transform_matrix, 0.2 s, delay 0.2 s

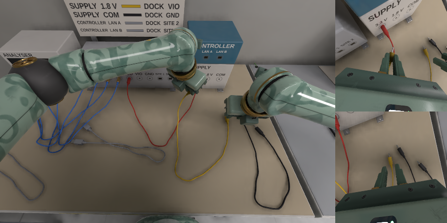R 439 -215 63, 38 -3 -92, -8 -100 0, 22. L 531 -80 85, 29 -27 -92, -70 -72 -1, 11. Base. Head 0 54. Camera 153 0 470, 59 0 -80, 0 -100 0
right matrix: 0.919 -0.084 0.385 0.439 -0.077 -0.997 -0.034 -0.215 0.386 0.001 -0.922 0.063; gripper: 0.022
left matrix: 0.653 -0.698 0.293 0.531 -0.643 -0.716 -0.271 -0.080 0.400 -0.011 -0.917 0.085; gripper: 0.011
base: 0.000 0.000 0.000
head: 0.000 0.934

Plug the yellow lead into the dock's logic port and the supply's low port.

right matrix: 0.916 -0.084 0.392 0.460 -0.077 -0.997 -0.033 -0.215 0.394 0.001 -0.919 0.017
left matrix: 0.653 -0.698 0.293 0.532 -0.643 -0.716 -0.271 -0.080 0.399 -0.011 -0.917 0.085; gripper: 0.000
head: 0.000 0.932
